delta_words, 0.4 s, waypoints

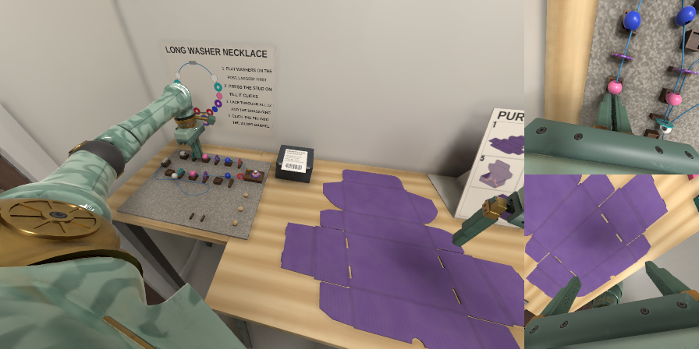R 366 278 120, 0 100 0, 79 0 -62, 110. L -241 424 586, 9 100 -2, -23 0 -97, 4. Base. Head 38 42. Camera 453, 0 67 74, 100 0 0

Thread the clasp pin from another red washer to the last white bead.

R right 0 L left 11 down 2 away 3 tipleft 1 open 10 B500500500
